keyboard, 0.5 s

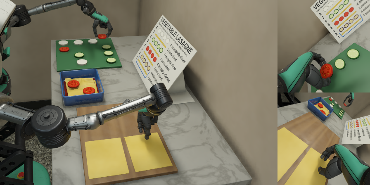R 67 703 754, 5 98 -17, -26 18 95, 27, tips 15 26 124, 24 68 126, 6 68 126, -10 41 65, -21 39 59. L -164 660 1490, 1 100 1, -98 1 -20, 46, tips 15 -15 124, 24 -76 125, 6 -76 125, -10 -41 60, -21 -41 54. Base. Camera 771, 4 57 82, 100 -6 0

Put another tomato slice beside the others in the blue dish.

R> x1 L> a9 r2 s98 e13 x16 middle 0 2 1
